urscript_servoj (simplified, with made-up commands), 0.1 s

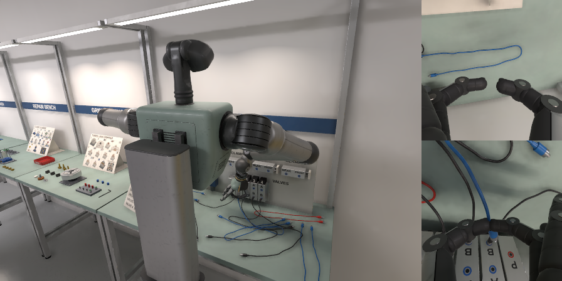R joints 63 28 -94 104 -62 -33 45, 447 -26 86, 17 21 -96, -37 92 13, 0, tips 0 -10 130, 23 86 142, 0 3 130, -23 78 145. L joints 84 79 -97 98 -74 -3 -1, 457 501 203, 6 -3 -100, 34 94 0, 11, tips 0 15 129, 23 -101 130, 0 -14 131, -23 -101 130. Torso joints 923. Base. Camera -594 -458 793, 83 47 -31, 48 -88 -5
right: servoj([1.0929, 0.4894, -1.6367, 1.8235, -1.0885, -0.5740, 0.7837])
right: rq_move(255)
right: set_thumb([0.000, -0.010, 0.130])
right: set_index([0.023, 0.086, 0.142])
right: set_middle([0.000, 0.003, 0.130])
right: set_ring([-0.023, 0.078, 0.145])
left: servoj([1.4724, 1.3804, -1.6884, 1.7099, -1.2894, -0.0464, -0.0249])
left: rq_move(233)
left: set_thumb([0.000, 0.015, 0.129])
left: set_index([0.023, -0.101, 0.130])
left: set_middle([0.000, -0.014, 0.131])
left: set_ring([-0.023, -0.101, 0.130])
set_torso([0.923])
set_base([0.000, 0.000, 0.0000])

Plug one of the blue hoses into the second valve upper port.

right: servoj([1.0878, 0.4826, -1.6059, 1.8259, -1.1461, -0.6060, 0.9612])
right: set_thumb([0.000, -0.003, 0.125])
right: set_index([0.023, 0.089, 0.140])
right: set_middle([0.000, -0.005, 0.125])
left: rq_move(232)
left: set_thumb([0.000, 0.016, 0.129])
left: set_index([0.023, -0.103, 0.129])
left: set_ring([-0.023, -0.103, 0.129])
